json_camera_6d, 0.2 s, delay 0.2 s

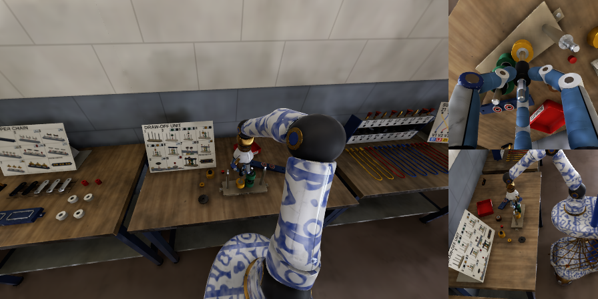R 88 103 763, 0 74 68, -44 -61 66, 19, tips 0 -19 145, 14 8 145, -16 8 145. Base. Camera 1622, 0 -73 -68
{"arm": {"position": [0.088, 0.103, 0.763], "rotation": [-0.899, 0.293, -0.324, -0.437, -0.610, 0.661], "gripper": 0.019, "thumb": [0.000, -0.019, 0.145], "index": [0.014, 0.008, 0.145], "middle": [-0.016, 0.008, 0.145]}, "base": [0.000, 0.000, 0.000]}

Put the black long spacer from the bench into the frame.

{"arm": {"position": [0.088, 0.137, 0.795], "rotation": [-0.900, 0.294, -0.323, -0.437, -0.612, 0.660], "gripper": 0.004, "thumb": [0.000, -0.014, 0.143], "index": [0.005, 0.003, 0.140], "middle": [-0.009, 0.006, 0.142]}, "base": [0.000, 0.000, 0.000]}
